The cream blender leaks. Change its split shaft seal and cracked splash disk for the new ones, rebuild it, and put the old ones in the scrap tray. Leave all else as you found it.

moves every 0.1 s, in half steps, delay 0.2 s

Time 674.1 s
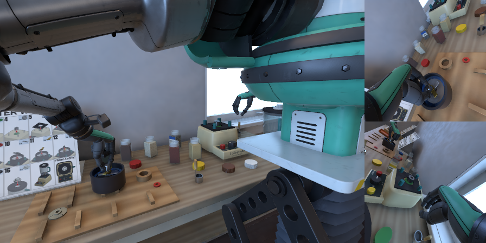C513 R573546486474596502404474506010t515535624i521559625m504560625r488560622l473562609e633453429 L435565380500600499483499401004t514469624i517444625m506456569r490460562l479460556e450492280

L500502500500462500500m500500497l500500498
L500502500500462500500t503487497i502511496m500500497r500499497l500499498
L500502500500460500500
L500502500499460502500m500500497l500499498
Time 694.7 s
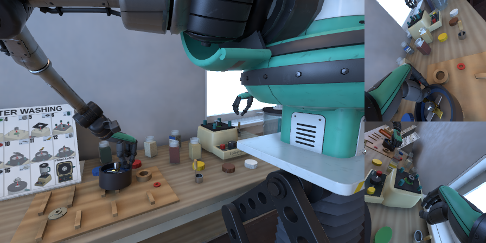C513 R573546486474596502404474506010t515535624i521559625m504560625r488560622l473562609e634453428 L447572394500600500439500421000t515462624i516447625m506456572r490460564l479461557e436469314

Lt502482493m500500497l500500498
Lm500500497r500500497l500500498
Lm500500497l500500498
L498496499m500500497r500499497l500499498
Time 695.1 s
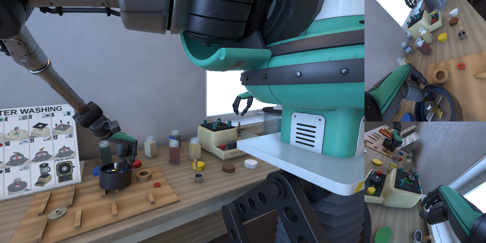C513 R573546486474596502404474506010t515535624i521559625m504560625r488560622l473562609e634453428 L447572394500600500439500421000t515461624i518447625m506456568r490460561l479461555e436469314

L499494497
L499492497m500499497r500499498l500499498
L499492497
L497490498
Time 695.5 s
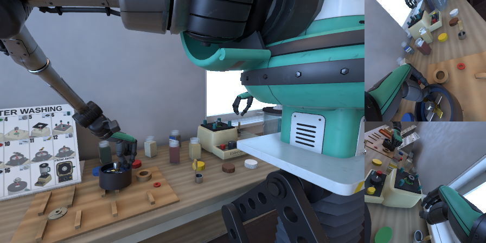C513 R573546486474596502404474506010t515535624i521559625m504560625r488560622l473562609e634453428 L447571393500600500439500421000t515461624i518447625m506456565r490459558l479460553e436468313

L497490498r499499499l500499499
L497490498
L498490496
L496492495
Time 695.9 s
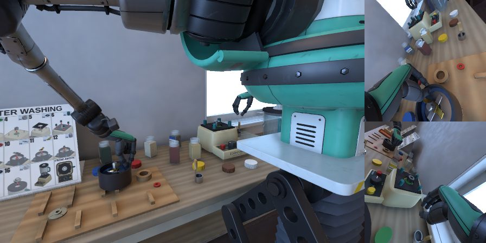C513 R573546486474596502404474506010t515535624i521559625m504560625r488560622l473562609e634453428 L446569393500600500439500421000t515461624i518447625m506455563r490458557l478459551e436468311

L493494495
L492498494
L493500493
L493500493t503481493r500499499
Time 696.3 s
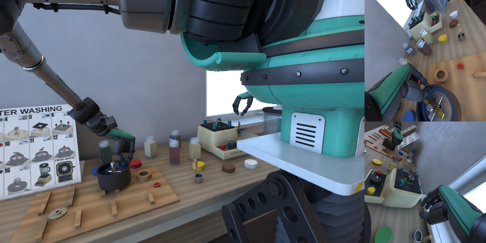C513 R573546486474596502404474506010t515535624i521559625m504560625r488560622l473562609e634453428 L445568392500600500439500421000t515461624i518447625m506455563r490458556l478458551e437469310

L493498493
L493498493
L493500493
L492500494
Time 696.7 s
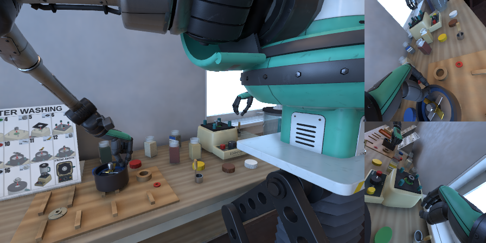C513 R573546486474596502404474506010t515535624i521559625m504560625r488560622l473562609e634453428 L444568391500600500439500421000t515461624i518447625m506455563r490457556l478458551e437469308

L492498494e500494500
L493496495e501490503
L495496497e499490504
hold
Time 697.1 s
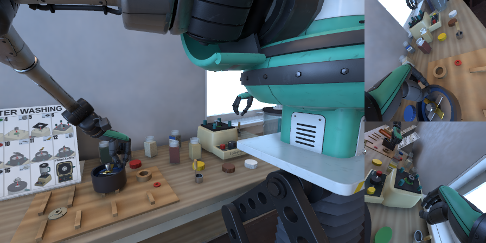C513 R573546486474596502404474506010t515535624i521559625m504560625r488560622l473562609e633452429 L442568389500600500439500421000t515461624i518447625m506455563r490457556l478458551e437469307

hold
hold
L500500500
hold
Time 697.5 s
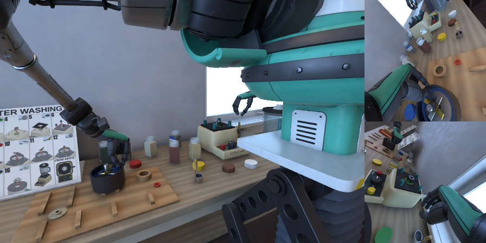C513 R573546486474596502404474506010t515535624i521559625m504560625r488560622l473562609e633452429 L442568389500600500439500421000t515461624i518447625m506455563r490457556l478458551e437468308

L500502500
L502502501
L502504501
L502504501t504481492i502517492
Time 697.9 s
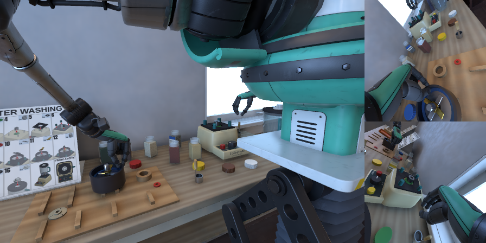C513 R573546486474596502404474506010t515535624i521559625m504560625r488560622l473562609e633452429 L442569389500600500439500421000t515461624i518447625m506455563r490457556l478458551e437468308

hold
L500498500
hold
hold
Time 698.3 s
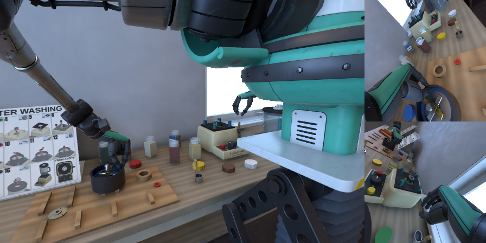C513 R573546486474596502404474506010t515535624i521559625m504560625r488560622l473562609e633452429 L442569389500600500439500421000t515461624i517447625m506455563r490457556l478458551e437468309

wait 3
L500500500t503487496i502511496
Lt501497499i501503499
Lt500501500i500499500
Lt500501500i499499500
Lt500502500i499498500
Lt500502500i499498500
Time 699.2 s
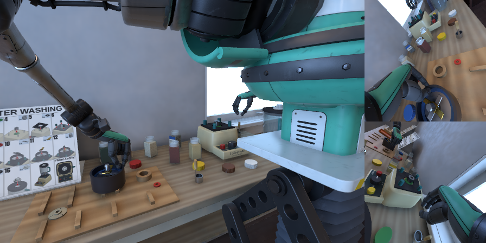C513 R573546486474596502404474506010t515535624i521559625m504560625r488560622l473562609e633452429 L442569389500600500439500421000t515464625i516445625m506455563r490457556l478458551e437468309

Lt500506500i499492500m500500502r500501502l500501501
Lt500509500i499489500m500503504r501503503l501502505
Lm500500505r500502506l500501504
Lm500502505r500501504l501502504
Li500498500m500500507l500501504
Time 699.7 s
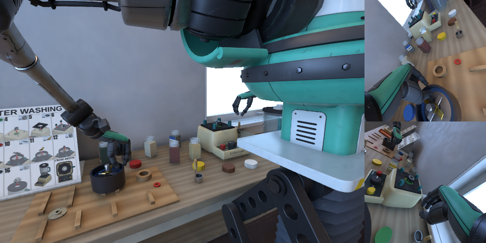C513 R573546486474596502404474506010t515535624i521559625m504560625r488560622l473562609e633452429 L442569389500600500439500421009t515471625i515436625m507457566r490459558l478460554e437468309

Lr500500502l501501504
Lr500500502
Lm500499502r500500502
Lr500500502
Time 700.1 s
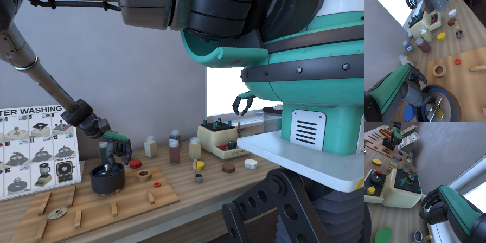C513 R573546486474596502404474506010t515535624i521559625m504560625r488560622l473562609e633452429 L442569389500600500439500421013t515473624i515433625m507457573r490460563l479461558e437468309

Lr500500502
Lr500500502
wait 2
L500496500i500499500
L500490500
L501482498
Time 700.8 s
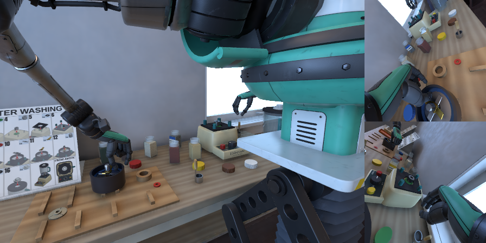C513 R573546486474596502404474506010t515535624i521559625m504560625r488560622l473562609e633452429 L442569389500600500439500421014t515474624i515433625m507456574r490460566l479461559e437468309

L499474497t500501500
L496470492500496500500
L490468486500490500500
L489472480500484500500
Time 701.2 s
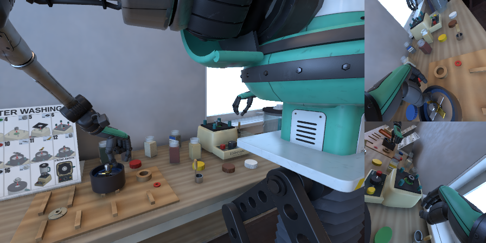C513 R573546486474596502404474506010t515535624i521559625m504560625r488560622l473562609e633452429 L442564389500600500440500420015t514474624i515432625m507456574r490460566l479461559e437469304

L486476478500480500500
L483484476500476500500
L481490475498472499500
L481498478498468499500
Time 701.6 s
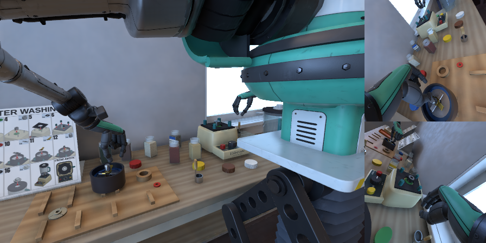C513 R573546486474596502404474506010t515535624i521559625m504560625r488560622l473562609e633453429 L438559384500600500453500412015t514474624i515432625m507456574r490460566l479461559e443484289

L484502481500468500500
L487508484499474502500
L490512486500480500500
L494512491500488500500
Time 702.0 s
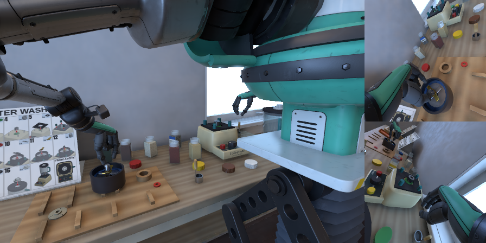C513 R573546486474596502404474506010t515535624i521559625m504560625r488560622l473562609e633452429 L436560381500600500471500404015t514474624i515432625m507456574r490460566l479461559e449490281

L498512496500494500500
hold
hold
hold
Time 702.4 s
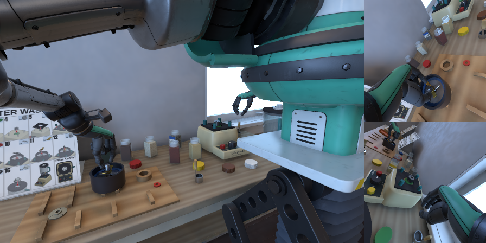C513 R573546486474596502404474506010t515535624i521559625m504560625r488560622l473562609e633452429 L435562379501600500476500403015t514474624i515432625m507456574r490460566l479461559e450491280

hold
L500502500
L499506502
L498510503
L498510503
L499508502
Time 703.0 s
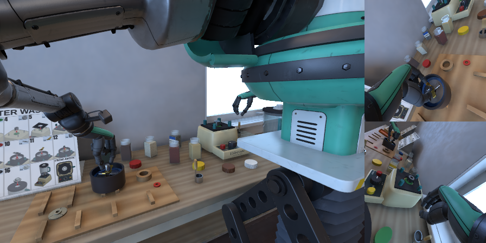C513 R573546486474596502404474506010t515535624i521559625m504560625r488560622l473562609e633452429 L435563380500600500476500403015t514474624i515432625m507456574r490460566l479461559e449490281

L499506502
L502504501
hold
hold
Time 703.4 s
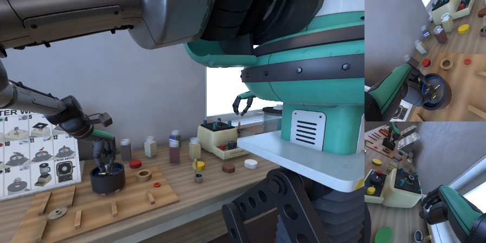C513 R573546486474596502404474506010t515535624i521559625m504560625r488560622l473562609e633452429 L435565380500600500476500403015t514474624i515432625m507456574r490460566l479461559e449490282

hold
Lt501494500i500504500
L501500498
L502500497i500504500
Lt500496500i500504500
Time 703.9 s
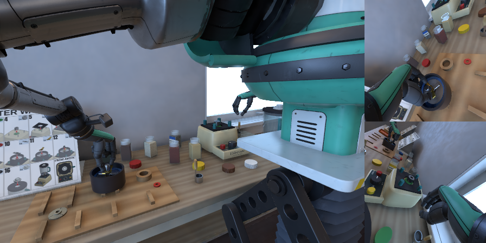C513 R573546486474596502404474506010t515535624i521559625m504560625r488560622l473562609e633452429 L435565380500600500476500403009t515470625i516435625m507456574r490460566l479461559e449490282

L501500498500498500500t500496500i500504500
L500500500500492500500t500498500i500504500
L500498500500486500500t500501500i500505500
L500500500500476500500t500496499i500502499
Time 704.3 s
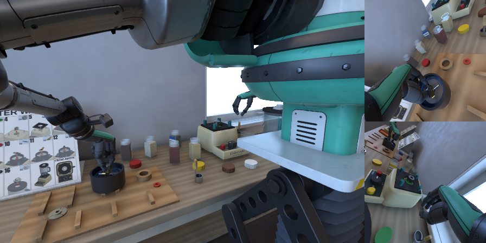C513 R573546486474596502404474506010t515535624i521559625m504560625r488560622l473562609e633452429 L435565380500600500478500402005t515468625i516439626m507456574r490460566l479461559e449490281

L500500500500470500500t501490497i501506498m500500498r500500498l500499499
L500502500500466500500t501489497i501506498m500500497r500500497l500500497
L500502500500466500500i501507498m500500497r500500497
L500502500499466502500m500500497r500500497l501500497
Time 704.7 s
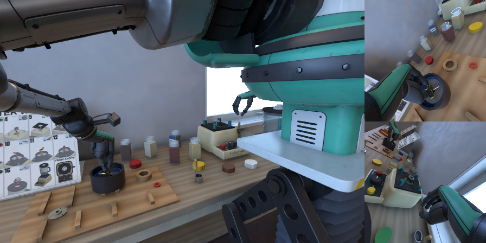C513 R573546486474596502404474506010t515535624i521559625m504560625r488560622l473562609e633452429 L435565380501600500497500400003t515466624i516440625m507456573r490460564l479461558e451491279

L500502500499466502500i501508498m500500497r500500497
L500502500500464500500t500494498i501506498m500500497r500500497l501499498
L500502500500464500500t500493498i501507498m500500497r500500497l500499498
L500502500500466500500t500491497i501508497m500500497
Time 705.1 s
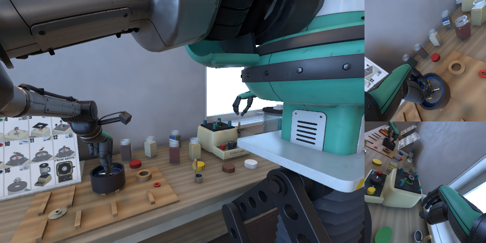C513 R573546486474596502404474506010t515535624i521559625m504560625r488560622l473562609e633452429 L435565380500600500521500402003t515466624i516440625m507456569r490460561l479461555e454494276

L501502498500466500500t501489497i502510497m500500497r500499498l500499498
L500500500500464500500t501488496i502511496m500500497r500499498
L500502500500464500500t501487496i502512496m500500497
L500502500500466500500i502513495m500499498r500499499l500499499
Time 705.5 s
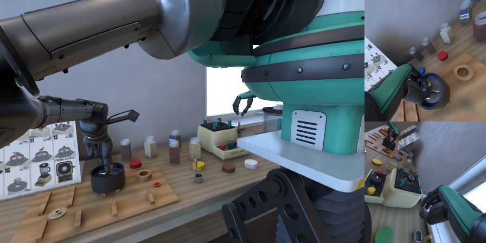C513 R573546486474596502404474506010t515535624i521559625m504560625r488560622l473562609e633452429 L435565380500600500545500411002t515465624i516440625m507456565r490459558l479459552e458501276

L501500498500466500500t501491497i501509497r499499499
L501502498500466500500t501490497i501510497
L498502499499466502500t501491498i501509498r500499499l500500499
L500502500499466502500t501493498i501507498
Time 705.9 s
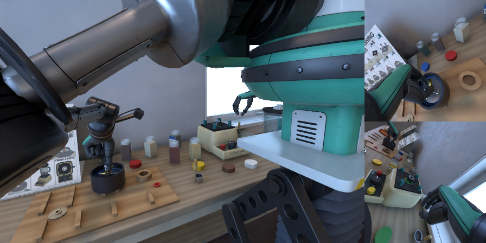C513 R573546486474596502404474506010t515535624i521559625m504560625r488560622l473562609e633452429 L435565380500600501567500426003t515465624i516440625m507455563r490458557l479458551e462508277

L500502500498464499500t501491498i501509497r500499499
L500502500498464499500t501489497i501511496
L499502497500466500500t502488496i502512496
L499502497500466500500t502487496i502513496
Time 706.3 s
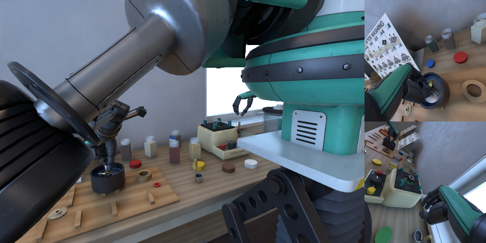C513 R573546486474596502404474506010t515535624i521559625m504560625r488560622l473562609e633452429 L435565380500600500582500443003t515465624i516440625m507455563r490457556l478458550e464514281

L501502498500466500500
L500502500498466499500i502513495
L500502500498466499500t501488496
L501502498500466500500
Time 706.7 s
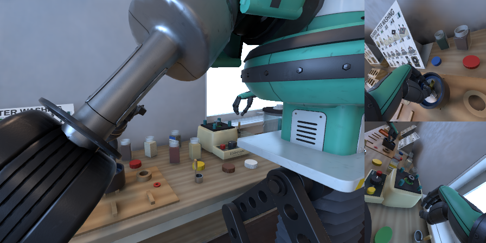C513 R573546486474596502404474506010t515535624i521559625m504560625r488560622l473562609e633452429 L435565380500600501593500464002t516464624i516440625m507455563r490457556l478458550e467520285

L501502498499466502500
L501502498498466499500
L500502500498464499500
L500500500500464500500
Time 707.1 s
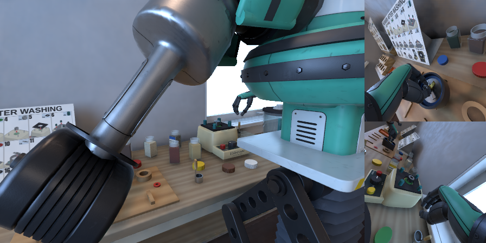C513 R573546486474596502404474506010t515535624i521559625m504560625r488560622l473562609e633452429 L435565380500600500599500487002t516465624i516441625m507455563r490457556l478458550e469526292

L500502500500466500500
L500502500500468500500
L500502500498472499500t501489496i502511496
L501500498498480499500t501487496i502512496
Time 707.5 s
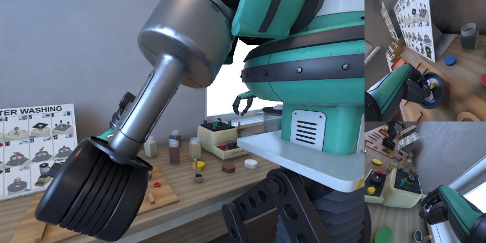C513 R573546486474596502404474506010t515535624i521559625m504560625r488560622l473562609e633452429 L435565380500600501599500512002t515465624i516441625m507455563r490457556l478458550e472531299

L498502499500490500500t501488496i502513496
L500502500500496500500
hold
hold
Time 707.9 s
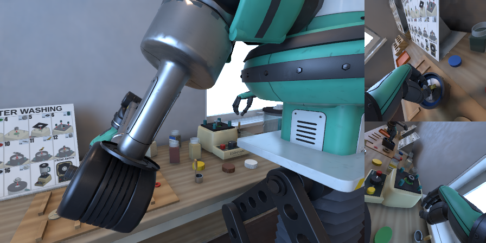C513 R573546486474596502404474506010t515535624i521559625m504560625r488560622l473562609e633452429 L435565380500600500598500521002t515465624i516441625m507455563r490457556l478458550e473532302

hold
L500500500t500494498i501506498
Lt500499500i500499500
Lt500501500
Lt500502500i500499500
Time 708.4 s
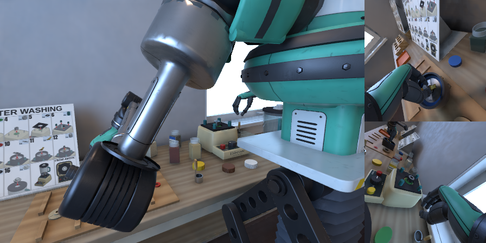C513 R573546486474596502404474506010t515535624i521559625m504560625r488560622l473562609e633452429 L435565380500600500598500521003t515466624i516439625m507455563r490457556l478458550e473532302

Lt500502500i500499500
Lt500503500i499498500
Lt500508500i499491500m500502503r500500503l501502502
Lt500508500i500492500m500501503r500501504l500502505
Li500495500m499501507r500502507l500501504
Lm499500506l500501506
